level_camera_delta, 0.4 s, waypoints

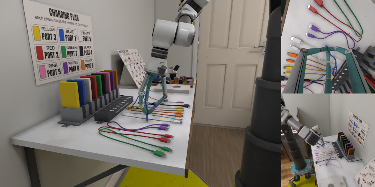R 19 238 663, -22 98 -1, -92 -20 35, 2, tips 0 -10 199, 6 1 200, -4 3 199. Base. Camera 286, 0 25 97, 100 2 0

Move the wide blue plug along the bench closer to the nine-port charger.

R501506500500500500499t500504499i497495498m501500500 B500500500
